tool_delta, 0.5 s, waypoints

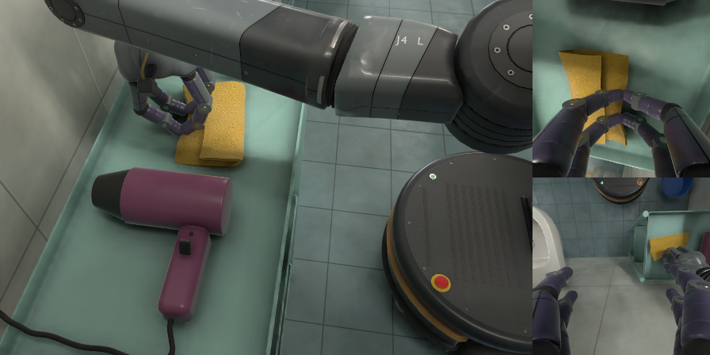R -86 255 729, 0 100 0, -15 0 -99, 151, tips 22 -87 176, 22 87 176, -22 87 176, -22 -87 176. L -131 535 510, 12 99 0, -99 12 3, 0, tips 22 8 173, 22 -4 171, -22 -6 173, -22 8 173. Camera 1356, -1 81 59, 100 1 0

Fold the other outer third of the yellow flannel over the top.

R500500500 L500500501t500482491i500523488m500526486r500472484
